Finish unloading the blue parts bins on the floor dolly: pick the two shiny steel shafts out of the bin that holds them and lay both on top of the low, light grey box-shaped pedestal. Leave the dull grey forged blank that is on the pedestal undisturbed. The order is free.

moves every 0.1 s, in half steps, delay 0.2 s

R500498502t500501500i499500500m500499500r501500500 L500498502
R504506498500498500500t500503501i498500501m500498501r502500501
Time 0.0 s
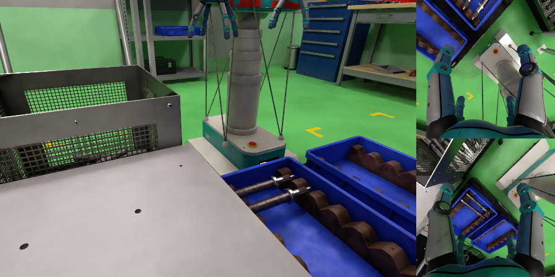C527 R502508433500600500590500544126t500427623i572500623m500572623r428500623e430456435 L563503461500600500410500456126t500573623i573500623m500427623r427500623e634440471

R512518490500492500500t500512504i482500505m500482505r518500505
R522536482500486500500t500503500i496500500m500496500r504500500
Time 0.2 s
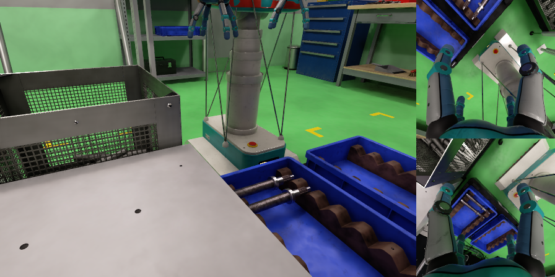C527 R502509432500600500589500545126t500428623i572500623m500572623r428500623e430457435 L563503461500600500410500456126t500573623i573500623m500427623r427500623e634440472

R532552476500482500500t500503499i498500499m500498499r502500499
R540566470500476500500t500505498i497500497m500497497r503500497
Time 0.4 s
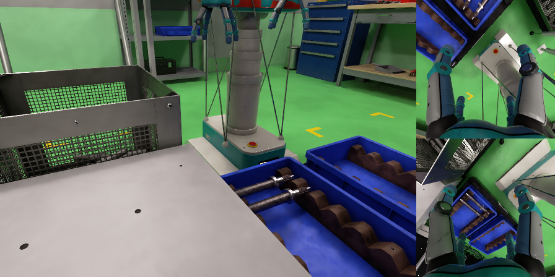C527 R504513430500600500587500549114t500435626i562500626m500562626r438500626e432460434 L563503461500600500410500456126t500573623i573500623m500427623r427500623e634440472

R544576468498474500500t500508499i493500498m500493498r507500498
R548580466498472500500t500509499i491500499m500491499r509500499
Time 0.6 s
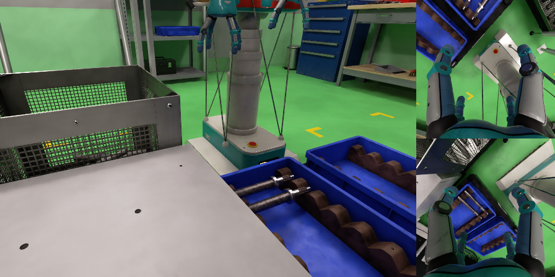C527 R509520427499600501582500557116t500435624i564500624m500564624r436500624e437466433 L563503461500600500410500456126t500573623i573500623m500427623r427500623e634440472

R550580464500470500500t500508499i491500499m500491499r509500499
R550582462500470498500t500507500i490500500m500490500r510500500
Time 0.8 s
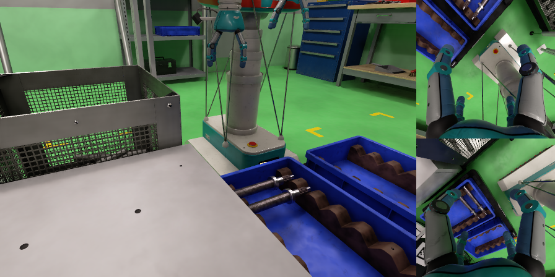C527 R514530423499600500576500565103t500442624i558500623m500558623r442500623e443471432 L563503461500600500410500456126t500573623i573500623m500427623r427500623e634440472

R550584462498472498500t500506500i495500500m500495500r505500500
R550582464498472500500t500506500i490500500m500490500r510500500
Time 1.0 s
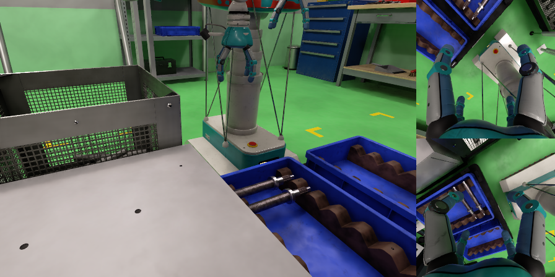C527 R518537420499600501570500572096t500445623i554500623m500554623r446500623e446473431 L563503461500600500410500456126t500573623i573500623m500427623r427500623e634440472

R550580462498472500500t500507500i495500500m500495500r505500500
R548578462498472498500t500507500i495500500m500495500r505500500
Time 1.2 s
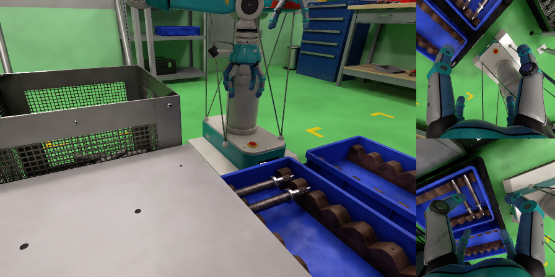C527 R525549415499600500559500580086t500450623i549500623m500549623r451500623e457480429 L563503461500600500410500456126t500573623i573500623m500427623r427500623e634440472

R546578466500472498500t500507500i495500500m500495500r505500500
R542568470500476500500t500504499i487500498m500487498r513500498
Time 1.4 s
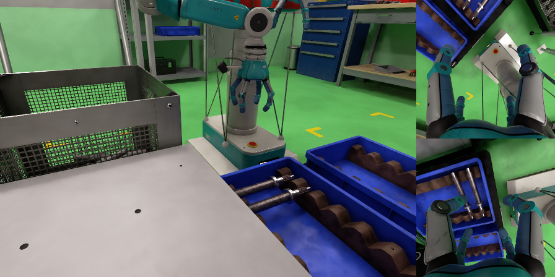C527 R531558410500600500550500586078t500454623i546500623m500546623r454500623e465483429 L563503461500600500410500456126t500573623i573500623m500427623r427500623e634440472

R536558476498480500500t500517496i468500491m500468491r532500491
R526546482498484500500t500506499i492500499m500492499r508500499
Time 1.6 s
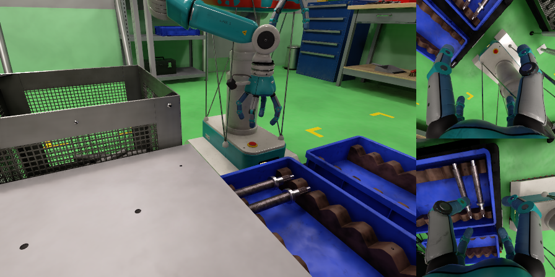C527 R536567407500600501542500591070t500458623i541500623m500541623r459500623e473485429 L563503461500600500410500456126t500573623i573500623m500427623r427500623e634440472

R518532484498488500500t500498501i508500502m500508502r492500502
R510516490t500492502
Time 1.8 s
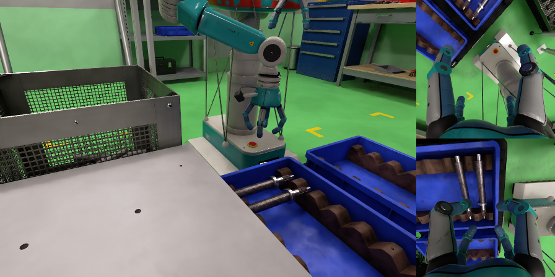C527 R538571405499600500537500593049t500465621i527500620m500527620r473500620e476486429 L563503461500600500410500456126t500573623i573500623m500427623r427500623e634440472

R504504496
hold
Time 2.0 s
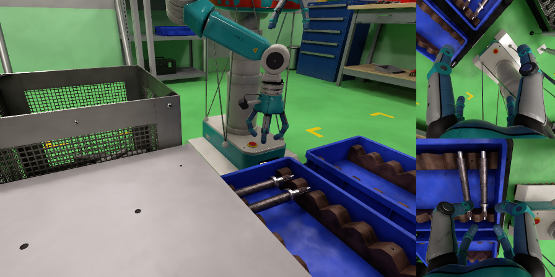C527 R540575403499600500533500594062t500461623i536500623m500536623r464500623e482487430 L564503461500600500410500456126t500573623i573500623m500427623r427500623e634440472

hold
hold
